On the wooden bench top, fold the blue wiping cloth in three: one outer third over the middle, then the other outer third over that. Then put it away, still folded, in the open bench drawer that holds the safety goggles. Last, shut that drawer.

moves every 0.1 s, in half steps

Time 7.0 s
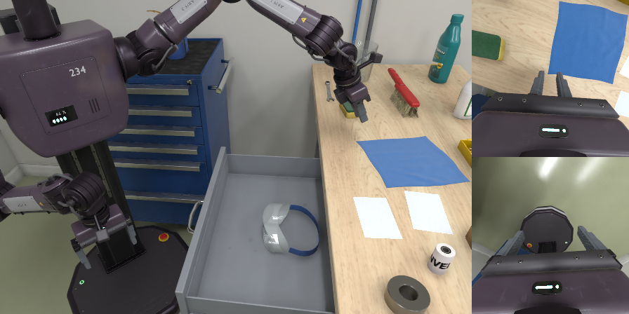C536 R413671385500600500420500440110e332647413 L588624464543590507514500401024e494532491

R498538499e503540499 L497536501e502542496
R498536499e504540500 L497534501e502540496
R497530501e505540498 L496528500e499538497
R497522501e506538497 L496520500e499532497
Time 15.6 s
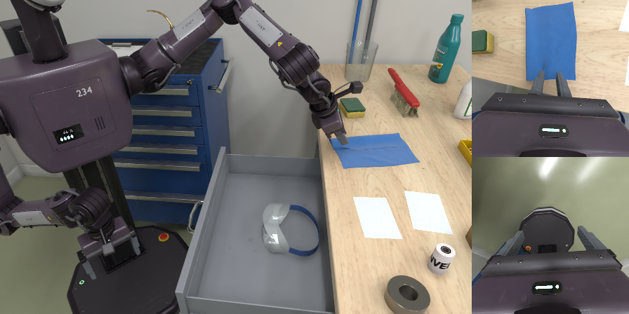C536 R413681385500600500420500440110e333659413 L571629446552583520497525403024e495544488

L489506444471508521500
L490514456476508519500
L491518466483506516500
L493516476488504510500
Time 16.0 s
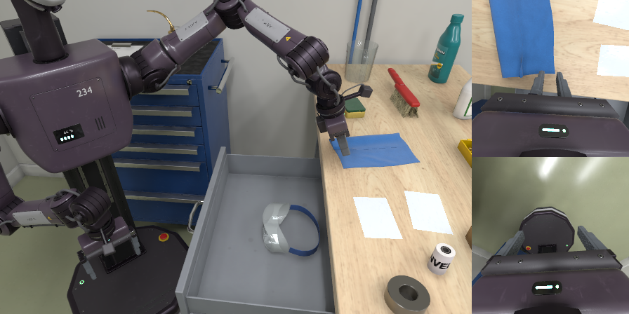C536 R413681385500600500420500440110e333659413 L570632434537593499489503401024e497547490

L496506491494502503500
hold
hold
hold
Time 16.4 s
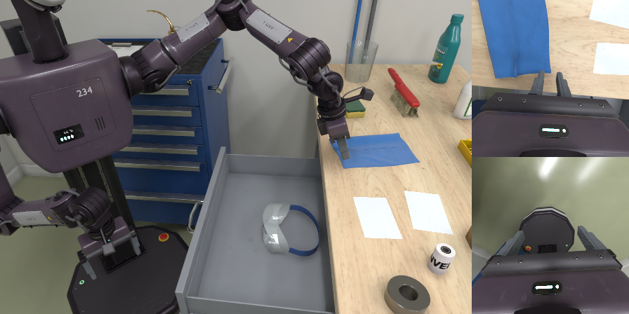C536 R413681385500600500420500440110e333659413 L569633433535593496488500401024e497548491

L506516501
L518534501499498502500
L520540501
L513534500500500500500
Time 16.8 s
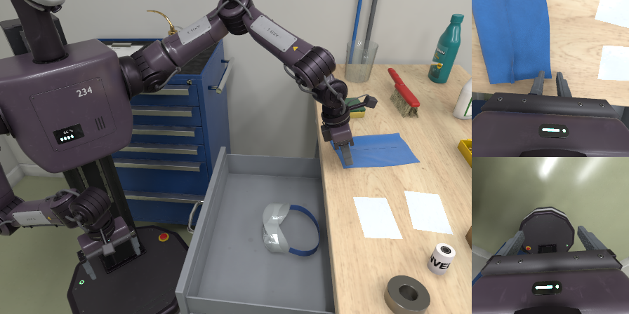C536 R413682385500600500420500440110e333659413 L573639433534594496489500401024e499551488

L506526501
L499518502
hold
L496504503
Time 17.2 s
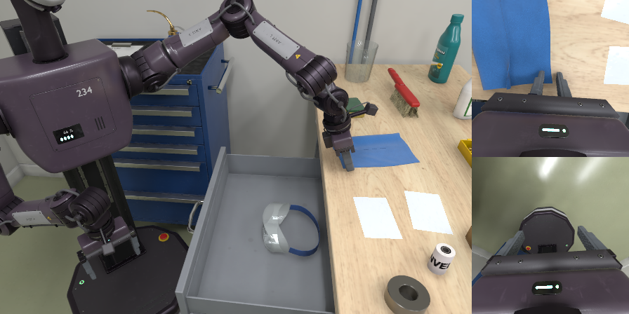C536 R413681385500600500420500440110e333659413 L574643433535594496489500401024e500553487

L497504501
hold
L497504501500500500476
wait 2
L497502501
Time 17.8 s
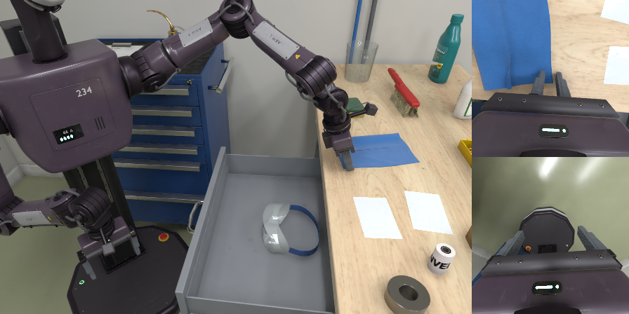C536 R413681385500600500420500440110e333659412 L574643433535594496489500401014e500553487

hold
hold
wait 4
L497498501500500500524
hold
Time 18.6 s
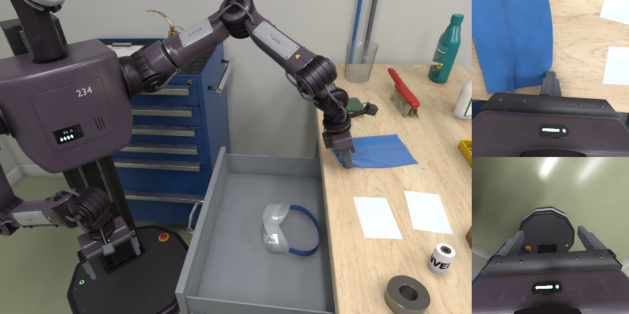C536 R413681385500600500420500440110e333659413 L574643433535594496489500401000e500553487

hold
hold
hold
hold
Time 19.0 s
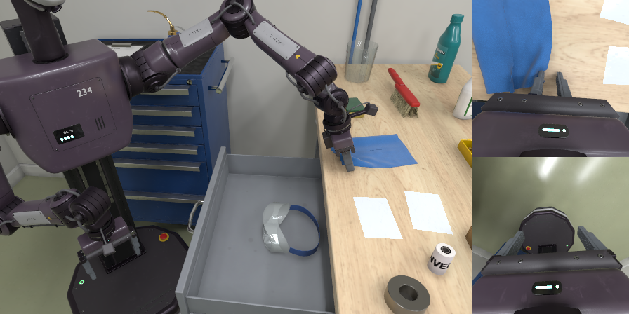C536 R413681385500600500420500440110e333659413 L574643433535594496489500401024e500553487

L495492502
L486480504
L482470504
L480462503500500500500
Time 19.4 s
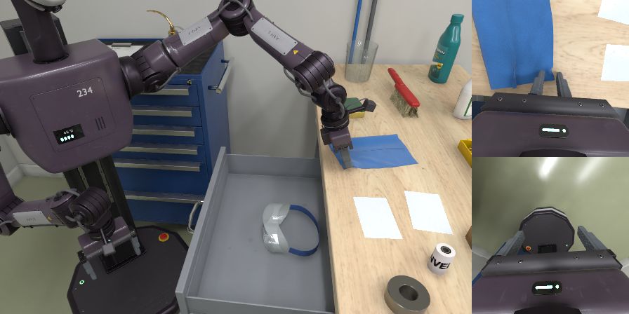C536 R413681385500600500420500440110e333659413 L572640433535594496489500401024e499551489

L480464503
L486470501
L490482502502500501500
L493492501
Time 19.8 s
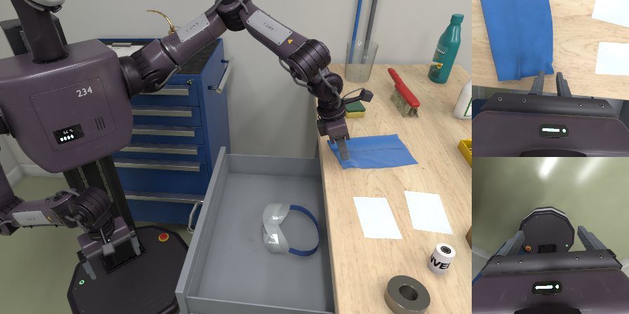C536 R413681385500600500420500440110e333659413 L569634434535594496489500401024e497548491

hold
hold
L507514499
L516530495498498499500
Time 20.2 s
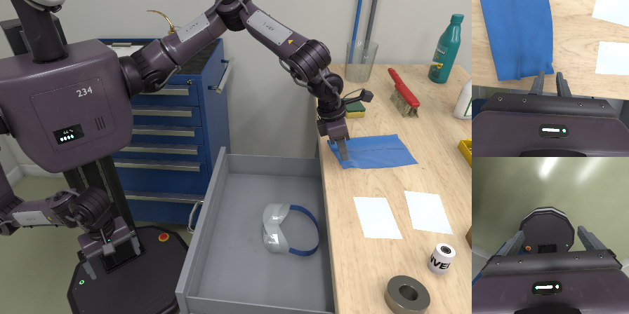C536 R413681385500600500420500440110e333659413 L570635433535594496489500401024e498549490

L516536495
L511530497
L503522499
L497516501
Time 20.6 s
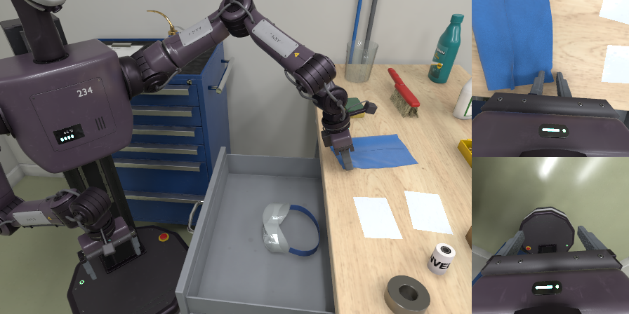C536 R413681385500600500420500440110e333659413 L573643433535594496489500401024e500552487

L497508501
hold
hold
L497502501500500500476
hold
